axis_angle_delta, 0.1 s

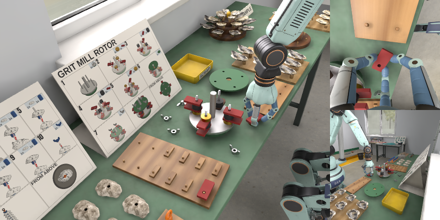R 309 155 763, 0 0 -100, -86 52 0, 31, tips 0 -28 147, 18 11 145, -17 11 145. Base. Camera 200 930 1441, 39 -66 -65, -88 -47 -6

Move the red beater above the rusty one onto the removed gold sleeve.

position: 0.0 0.0 0.0; gripper: 3.4; thumb: 0.0 -0.3 0.0; index: 0.3 0.2 0.0; middle: -0.3 0.2 0.0
base: 0.0 0.0 0.0
